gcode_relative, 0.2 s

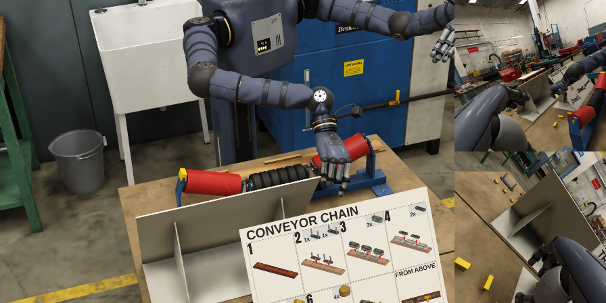R 723 -280 144, 12 -26 -96, 94 -28 19, 30, tips 15 15 124, 15 79 126, 6 43 74, -10 40 66, -22 39 60. L 655 161 336, -9 -62 -78, -50 71 -50, 96, tips 15 12 123, 21 -106 124, 4 -106 125, -13 -107 122, -28 -104 102. Camera 1650 -1204 1079, -71 47 -53, 58 81 -7

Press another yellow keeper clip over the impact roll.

T1 G91 G1 X-10.4 Y-5.9 Z-24.2 A0.9 B4.5 C-1.7 S30.8
